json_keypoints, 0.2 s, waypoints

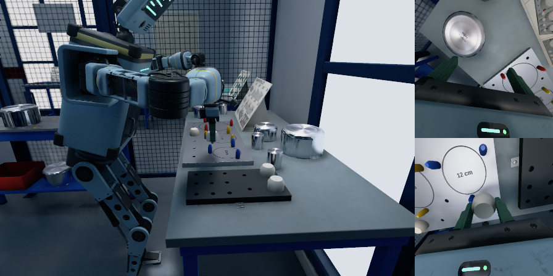R 421 -186 111, 1 0 -100, -1 -100 0, 48. L 411 464 189, 14 10 -99, 57 -82 0, 110. Base. Camera 361 -1017 406, 4 94 -34, 100 -5 -1
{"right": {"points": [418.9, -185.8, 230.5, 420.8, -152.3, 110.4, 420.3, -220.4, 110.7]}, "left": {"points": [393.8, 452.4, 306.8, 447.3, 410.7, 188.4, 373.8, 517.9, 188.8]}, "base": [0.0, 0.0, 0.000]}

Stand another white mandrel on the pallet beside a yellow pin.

{"right": {"points": [401.9, -135.2, 230.5, 403.3, -106.2, 110.5, 403.2, -164.5, 110.6]}, "left": {"points": [393.7, 452.3, 306.5, 446.8, 410.3, 188.0, 374.6, 518.4, 188.6]}, "base": [-0.4, 0.4, 0.001]}
